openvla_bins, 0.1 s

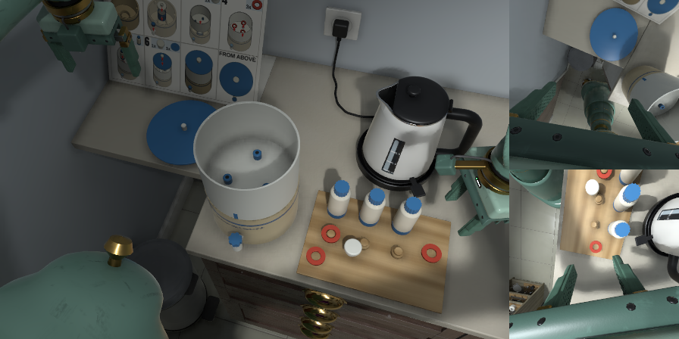R 347 73 759, -8 52 85, -12 -85 51, 55. L -265 -180 779, 6 50 86, 99 9 -12, 110. Camera 919, -6 -50 -86

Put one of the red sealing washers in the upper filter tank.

130 137 143 128 131 134 128 128 128 128 128 128 128 255
